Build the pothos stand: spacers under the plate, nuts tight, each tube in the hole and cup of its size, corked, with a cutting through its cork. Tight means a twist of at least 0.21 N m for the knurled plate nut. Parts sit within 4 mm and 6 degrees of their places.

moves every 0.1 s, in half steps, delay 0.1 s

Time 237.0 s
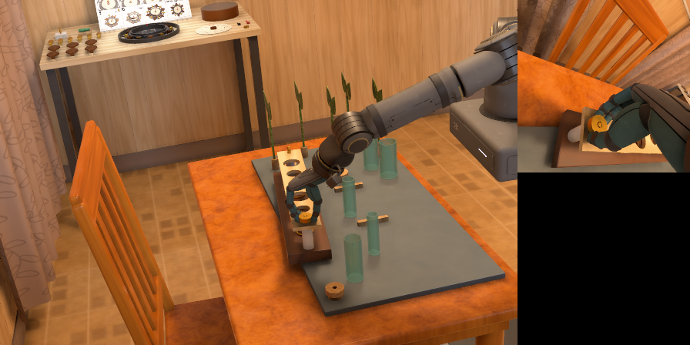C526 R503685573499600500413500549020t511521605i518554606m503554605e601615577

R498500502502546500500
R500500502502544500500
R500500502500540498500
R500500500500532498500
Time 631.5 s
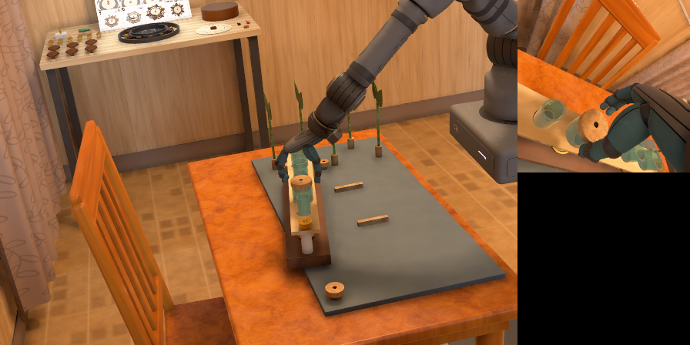C526 R503676598499600500405500532057t513504604i518574605m504574605e589581610

hold
R500496500
R500492500t500504500i500497500m500497500
R500488500t500505500i500498500m500499500
R500488500t500511500i500494500m500497500
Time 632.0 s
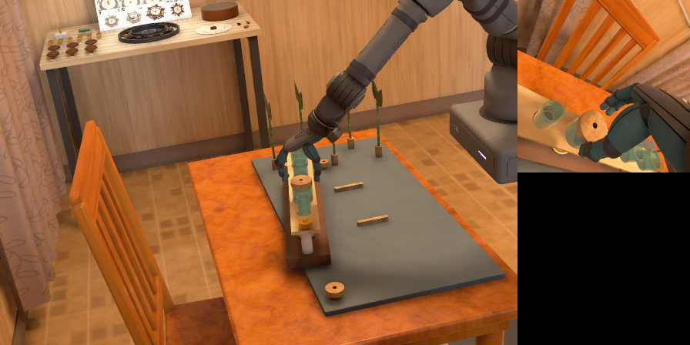C526 R503675598499600500405500532054t513506604i518573605m504573605e589581610

Rt500502500i500499500m500500501
Rt500508500i500494500m500496500
Rt500497500i500501500m500498500
Rt500504500i500495500m500495500
Ri500495500m500495500
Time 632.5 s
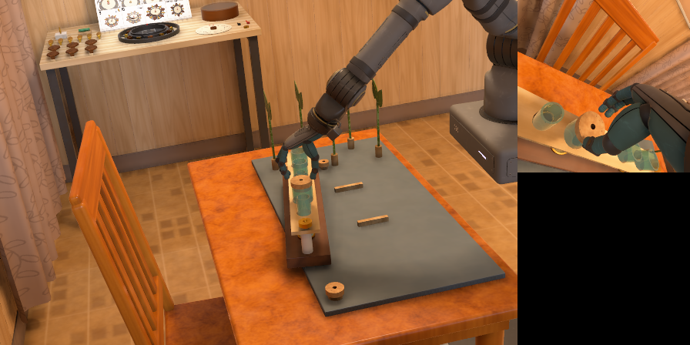C526 R503674598499600500405500532044t513512604i518568605m504570605e590580611

Rm500495500
R500498502i500499500m500499500
Rt500508499i500495499m500498500
Rt500502500i500498500m500499500
Rt500508499i500494499m500496499
